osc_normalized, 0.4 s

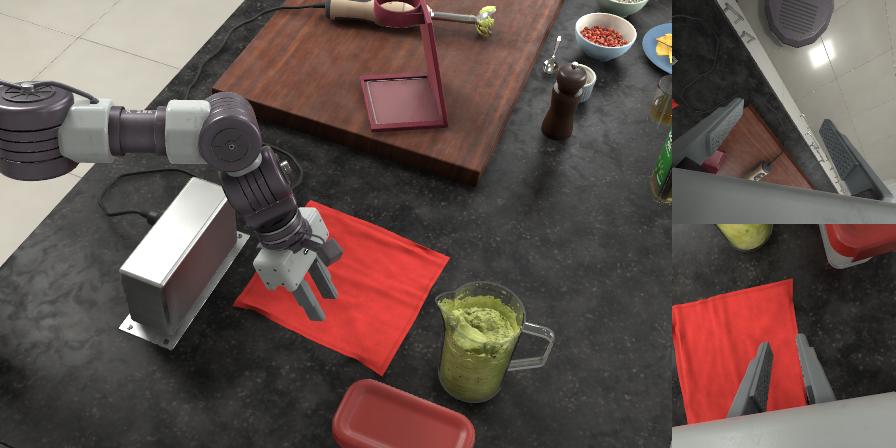R 591 -660 59, 30 -31 -90, -71 -70 0, 31. L 446 -13 317, 0 0 -100, 0 100 0, 104. Camera 325 -1323 1025, 26 62 -74, 93 -36 2

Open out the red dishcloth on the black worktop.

[-0.118, 0.415, -0.072, 0.256, 0.268, 0.002, 0.41, 0.001, -0.003, 0.000, 0.000, 0.000, 0.000, -1.00]
